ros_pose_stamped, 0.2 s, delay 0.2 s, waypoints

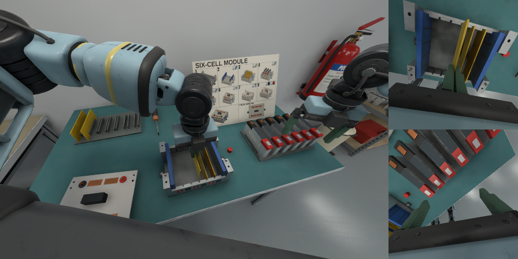R 502 -296 162, -1 0 -100, -12 -99 0, 110. L 405 47 120, -1 0 -100, 40 -92 -1, 2. Base. Head 9 48. Camera 185 12 476, 66 11 -74, 16 -99 0
right_pose: {position: {x: 0.5016, y: -0.2964, z: 0.1619}, orientation: {x: 0.998, y: -0.059, z: -0.003, w: 0.002}}
right_gripper: {position: 0.1100}
left_pose: {position: {x: 0.4052, y: 0.0468, z: 0.1197}, orientation: {x: -0.979, y: -0.204, z: 0.006, w: 0.003}}
left_gripper: {position: 0.0019}
base: {forward: 0.0000, left: 0.0000, turn_left: 0.000}
head: {pan: 0.158, tilt: 0.832}

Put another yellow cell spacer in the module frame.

right_pose: {position: {x: 0.5008, y: -0.2971, z: 0.1623}, orientation: {x: 0.998, y: -0.060, z: -0.003, w: 0.002}}
left_pose: {position: {x: 0.4055, y: 0.0473, z: 0.1053}, orientation: {x: -0.979, y: -0.204, z: 0.002, w: 0.001}}
left_gripper: {position: 0.0000}
base: {forward: 0.0000, left: 0.0001, turn_left: 0.000}
